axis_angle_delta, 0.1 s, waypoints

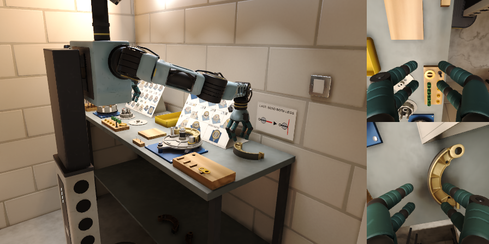R 573 -253 98, 0 0 -100, 98 -18 0, 45, tips 18 -31 131, 19 30 131, -19 31 131, -19 -31 131. L 303 335 200, 0 0 -100, -100 -2 0, 32, tips 19 24 131, 19 -24 131, -19 -24 131, -19 23 131. Base. Camera -319 -1090 527, 55 79 -29, 82 -57 0

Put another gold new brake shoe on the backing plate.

right position: 1.4 -3.7 -3.1; rotation: -0.08 -0.08 -0.99 3.8; gripper: 4.6; thumb: 0.0 0.0 0.0; index: 0.0 0.0 0.0; middle: 0.0 0.1 0.0; ring: 0.0 -0.1 0.0
left position: 0.0 0.1 0.0; thumb: 0.0 0.1 0.0; index: 0.0 -0.1 0.0; middle: 0.0 -0.1 0.0; ring: 0.0 0.1 0.0
base: 0.0 0.0 0.0
